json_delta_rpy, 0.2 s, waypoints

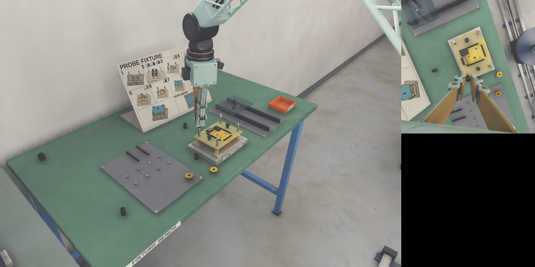R 896 -133 139, 0 0 -100, -87 49 0, 15. Base. Camera 277 534 710, 55 -60 -57, -73 -68 1

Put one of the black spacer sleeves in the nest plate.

{"arm": {"position": {"x": 0.9, "y": 1.0, "z": -11.7}, "rotation": {"roll": 0.3, "pitch": 0.0, "yaw": 0.5}, "grip": 0.05}, "base": {"forward": 0.0, "left": 0.9, "turn_left": 0.0}}
